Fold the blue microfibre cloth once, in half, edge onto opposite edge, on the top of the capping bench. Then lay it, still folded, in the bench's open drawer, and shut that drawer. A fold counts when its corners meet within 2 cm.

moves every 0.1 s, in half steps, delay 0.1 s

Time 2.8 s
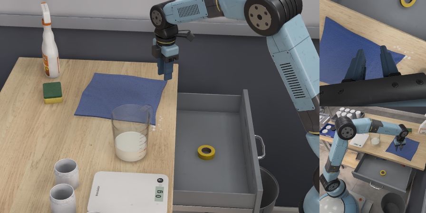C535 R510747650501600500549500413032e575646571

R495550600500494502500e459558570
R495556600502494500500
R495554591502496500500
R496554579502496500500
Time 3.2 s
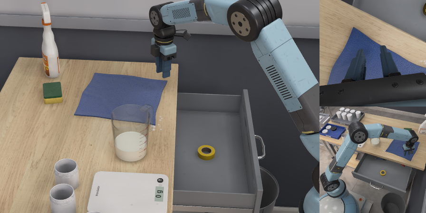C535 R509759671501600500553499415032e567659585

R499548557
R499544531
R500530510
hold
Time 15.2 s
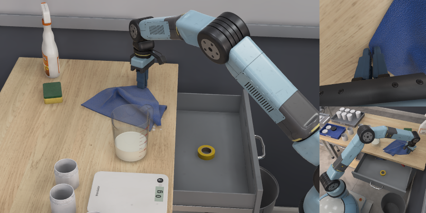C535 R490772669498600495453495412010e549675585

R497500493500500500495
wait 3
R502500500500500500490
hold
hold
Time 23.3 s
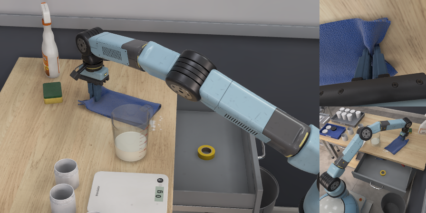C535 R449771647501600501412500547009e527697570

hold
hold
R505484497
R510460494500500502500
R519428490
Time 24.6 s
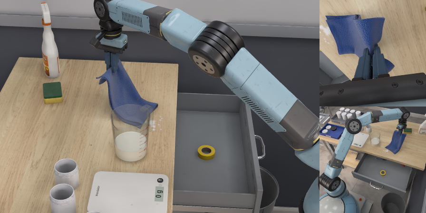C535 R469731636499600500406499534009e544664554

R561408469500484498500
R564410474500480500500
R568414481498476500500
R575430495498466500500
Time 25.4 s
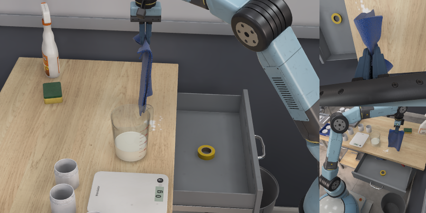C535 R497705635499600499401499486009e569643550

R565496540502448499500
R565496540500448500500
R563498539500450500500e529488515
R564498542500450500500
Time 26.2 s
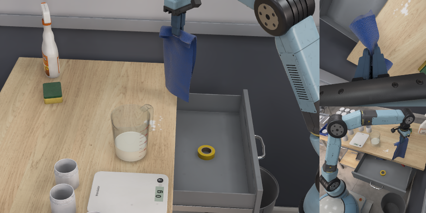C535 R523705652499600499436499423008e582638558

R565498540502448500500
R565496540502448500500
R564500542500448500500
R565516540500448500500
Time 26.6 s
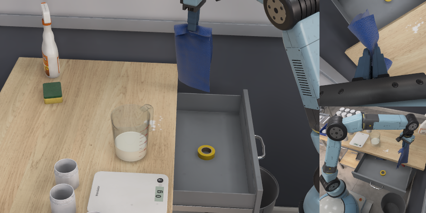C535 R537706660499600500468499405008e589636562

R561536537500452498500
R545564527502464499500
R525590516502478500500
R511598507500490500500
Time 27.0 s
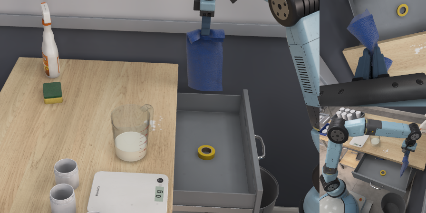C535 R546719666500600500493500400008e591637567

R504588501
R500568500
R500546500
R500522500
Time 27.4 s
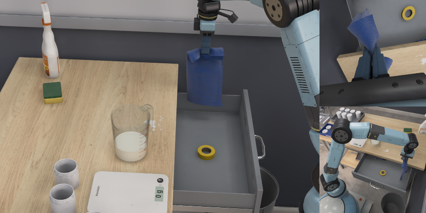C535 R546734666500600500494500400008e588639570

hold
hold
R502496500
hold
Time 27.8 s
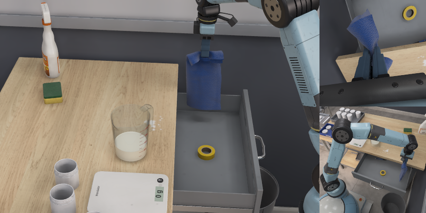C535 R546735666500600500494500400008e587639570

hold
hold
R500520492e491502496
R498544481
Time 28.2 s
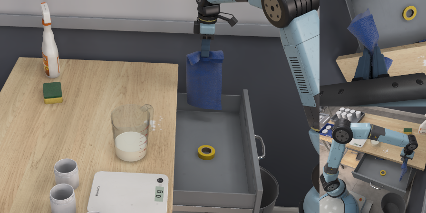C535 R546736666500600500494500400008e587640570

R498560475500498500500
R499562469
R499564459
R498564448
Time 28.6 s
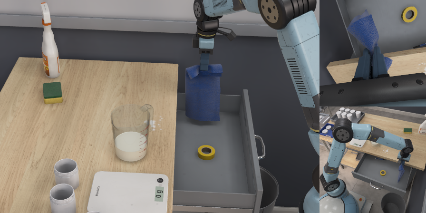C535 R546750659500600500495500400008e585640568

R498562438
R496560431
R496556429
R496558429
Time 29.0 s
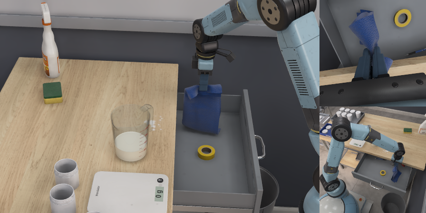C535 R545763646500600500495500400008e584639565

R498558430
R498558430
R498558430
R496558429
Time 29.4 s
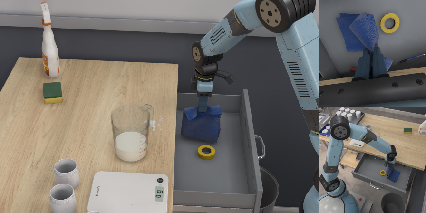C535 R544776631500600500495500400008e582639562

R496558431
R498558432e474510488
R498558430
R498558430
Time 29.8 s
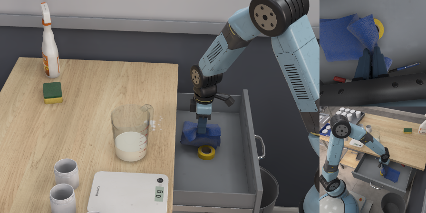C535 R543789617500600500495500400008e577641559

R498558430
R498556432
R498548440
R497540450
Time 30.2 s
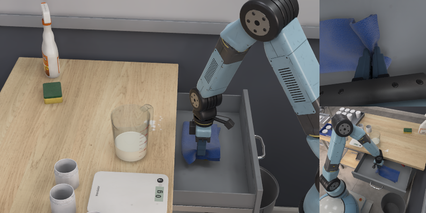C535 R542801603500600500495500400008e571644559

R499530461
R499524469500500500537
R500510482
hold
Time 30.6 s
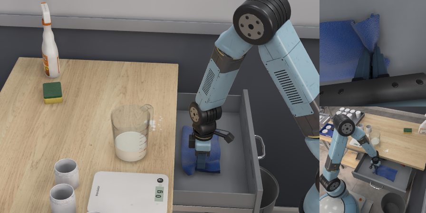C535 R542806596500600500495500400008e568646559

hold
hold
hold
hold
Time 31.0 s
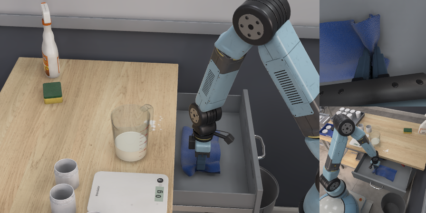C535 R542806596500600500495500400019e568646559

hold
hold
hold
hold
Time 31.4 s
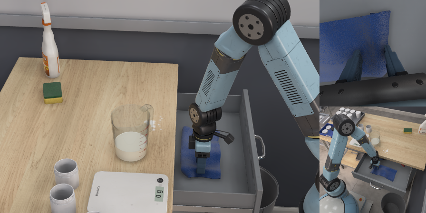C535 R542806596500600500495500400045e568646559

R500498500
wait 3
R508472500
R516444500
R527418498
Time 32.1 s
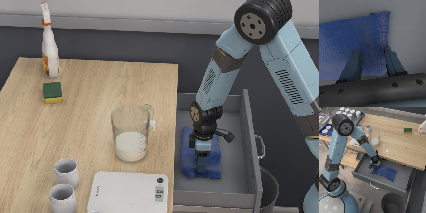C535 R543801596500600500495500400045e572642556

R537410499
R554408496
R568416498
R580428502500504500500
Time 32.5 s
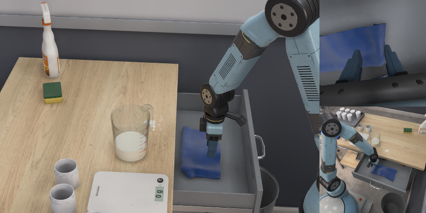C535 R554783595500600500495500400045e591632546

R585440514500510502460
R582454538497522503460
R574470561497534505460
R564486579497544505463
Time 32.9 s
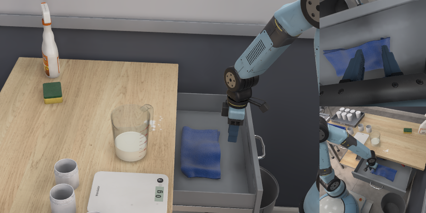C535 R570773603496600499480498402028e607627544

R555496587494550507500
R550500594494552507500
R549500596496552507500
R550500594496552507500e473518551
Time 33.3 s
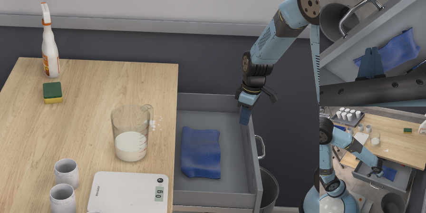C535 R581773621491600498447493416000e604629554

R552500594496552507500e473520555
R550500594496550507500e478522558
R549500590498548508500e484524560
R538500573498540508500
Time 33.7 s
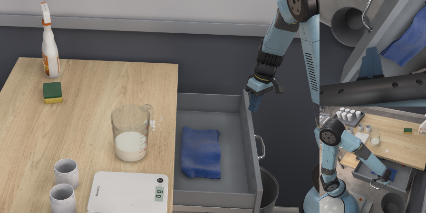C535 R591774641485599499421487440000e599634566

R529500552499530506500
R516498528500516502500
R506498510
hold
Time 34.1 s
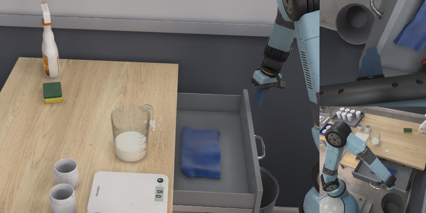C535 R595774648482598501414485452000e598636571

hold
hold
hold
R498498500
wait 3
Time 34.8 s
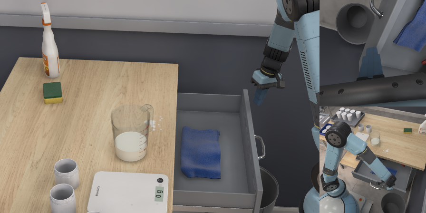C535 R595774648482598501414485452000e598636571

R478498499499506498500
R451498499497514493500
R425498497498518489500
R410498497499522485500
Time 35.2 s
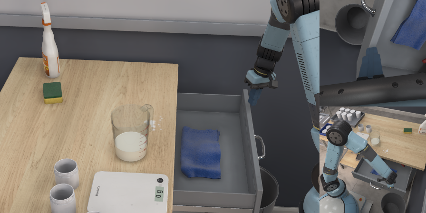C535 R586774647487599501410488459000e592637568

R402502497497524485500
R402510497497522487500e410534479
R408522499498518489500
R410538499498516491500
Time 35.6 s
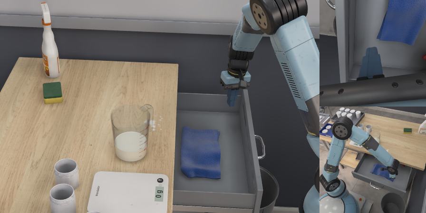C535 R566777647497600501404497474000e575644564

R420556500497510493500
R430570500499506498500
R444576503
R454576504
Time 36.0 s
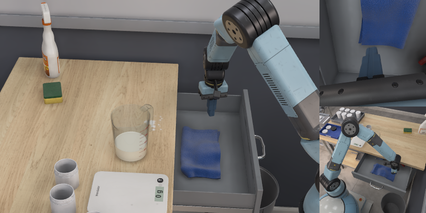C535 R551791647500600499402500479000e560655568

R467566502
R480554499
R492542500
R498536501
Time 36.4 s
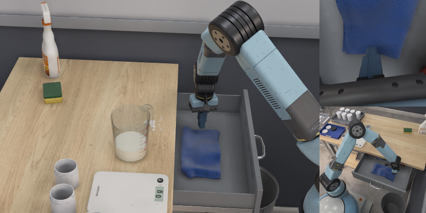C535 R546803647500600499402499479000e555662573

R502522500
hold
hold
R500496500
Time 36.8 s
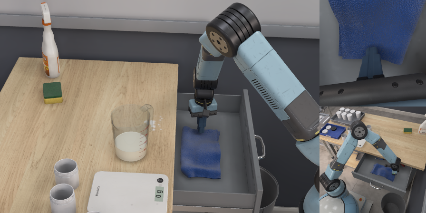C535 R546806647499600500402499479000e554664575

hold
R500500500
R502504500
R502508500
R502510500
R500510500
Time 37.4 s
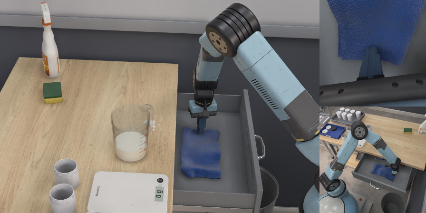C535 R546808647499600500402499479000e553664576

R500510500
R502508500
R502510500e489510502
R500496500e500500500
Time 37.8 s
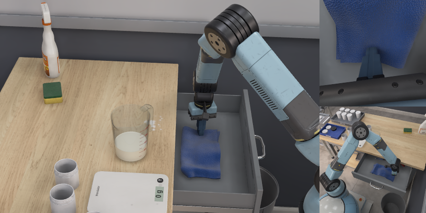C535 R546810648499600500402499479000e553666577

hold
hold
hold
hold
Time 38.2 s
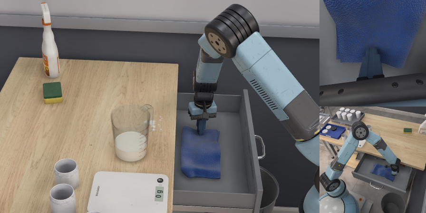C535 R546809648499600500402499479000e553665577

hold
R501502504
R502504509
R502502517
R502502525
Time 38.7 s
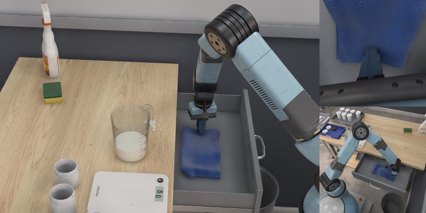C535 R546809649499600499402499479000e553666578

R502502533
R504502536
R504502534
R503502530
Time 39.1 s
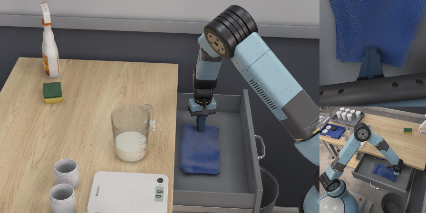C535 R546810655499600499402499479000e553668582

R501502521
R501502513
hold
R501502502
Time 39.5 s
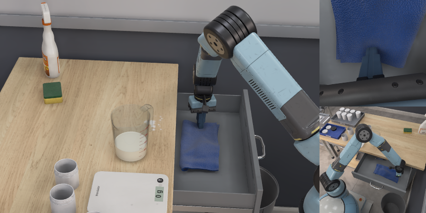C535 R546810659499600499402499479000e553670583

hold
hold
R502486500502490500500
R502474500502478499540
R502472499500462498540
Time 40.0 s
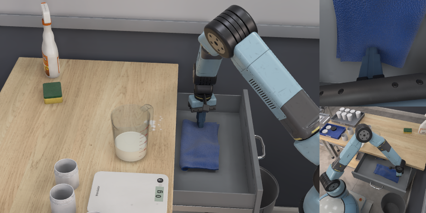C535 R546807659499600500404500472000e555668583

R501480496500448500540
R503486497500442500540
R503488497500440500533
R502494499500442498500
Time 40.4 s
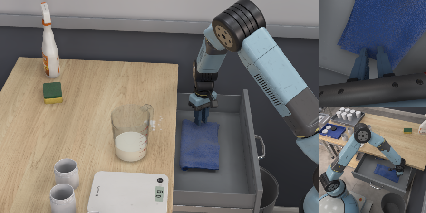C535 R547805658500600500422500437029e560664584

R502494499500442500500e518492510
R500500498500442500500e518494512
R502502499500442500500
R502506500500440500500
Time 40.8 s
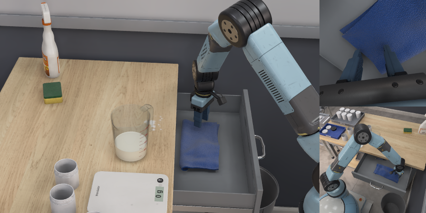C535 R547805658500600500455500411044e564662587

R500508500500442500500
R500510500500448500500
R500512500500458500500
R502516500500474500500
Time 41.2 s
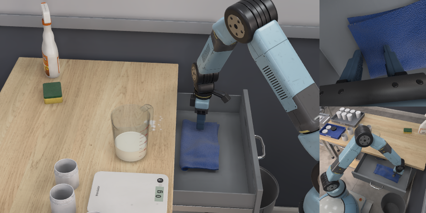C535 R547807658500600500491500400044e569662591

R502518499500490500460
R500512498500500500460
R500504500500502500490
R500502500500500500490
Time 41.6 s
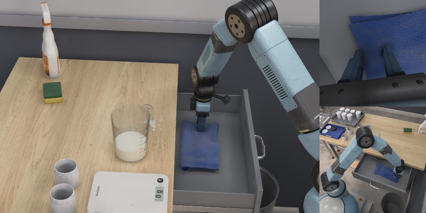C535 R547810658500600500495500400032e569663593

R502502500500500500490
R502502500502502500490
R502502500502502500490
R502502500500500500490
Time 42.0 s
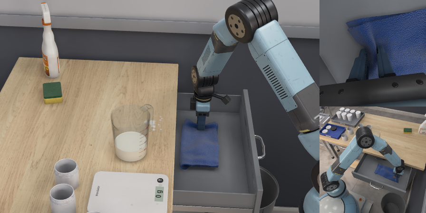C535 R547810658500600500495500400016e569663593

R502502500500500500492
R502502500500502500493
R502502500500502500494
R500504500500500500495
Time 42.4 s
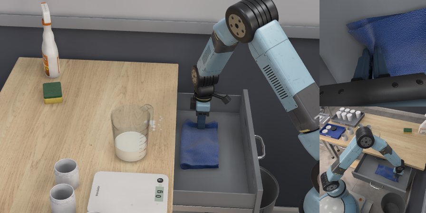C535 R547809658500600500495500400009e569663593

R500504500502500500495
hold
hold
hold
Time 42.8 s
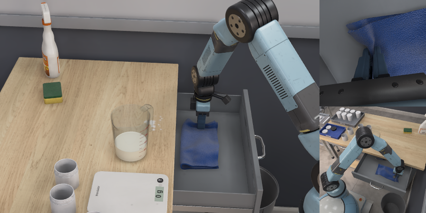C535 R547809658500600500495500400009e569663593

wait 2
R501482496
R501460488
R499434477500502500500
R498416465
R497408450
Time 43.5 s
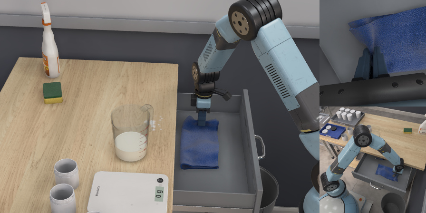C535 R546800655500600501494501400009e572655585

R498410440498500500500e527442422
R496414431
R497418427
R497418427
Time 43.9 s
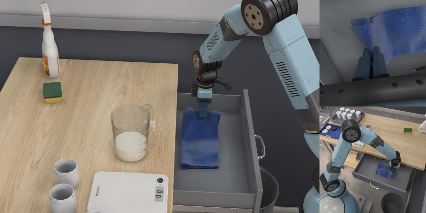C535 R546782642500600500494500400009e579643569

R497418427
R497418427
R497418427
R497418427
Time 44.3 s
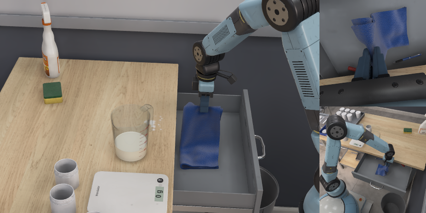C535 R545766627500600500494500400009e591633553

R497420427
R497428425
R495436425
R496450429
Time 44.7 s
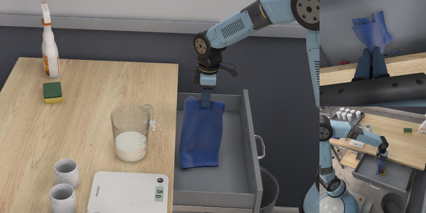C535 R544750611500600500494500400009e606627542

R497460434
R497470436
R495474433
R494478431
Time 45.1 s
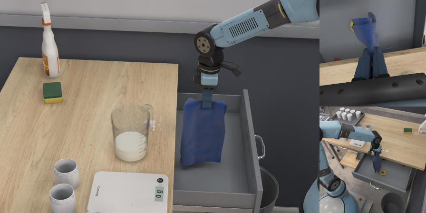C535 R543743597500600500494500400009e616624536

R495480433
R497484444
R498488458
R499492477
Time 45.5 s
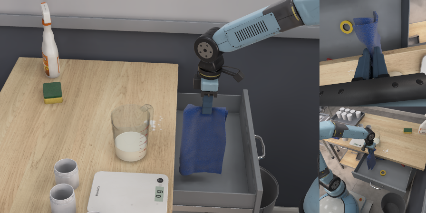C535 R542740585500600500494500400009e623623533

R500496492
hold
hold
hold
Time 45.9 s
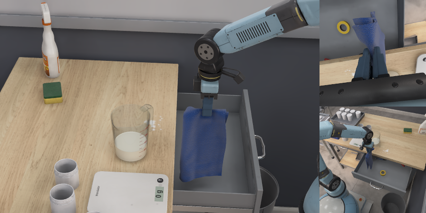C535 R542739583500600500494500400009e623623533

hold
hold
hold
hold
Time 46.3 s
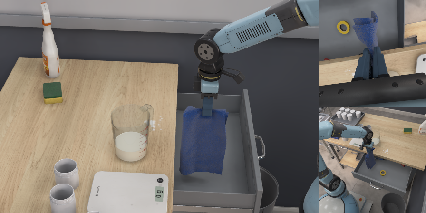C535 R542739583500600500494500400009e623623533

hold
hold
hold
hold
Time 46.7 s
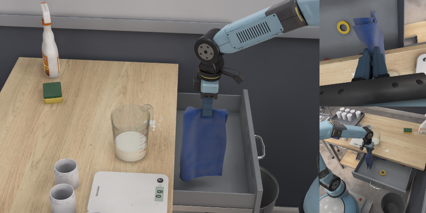C535 R542739583500600500494500400009e623623533

hold
hold
hold
hold
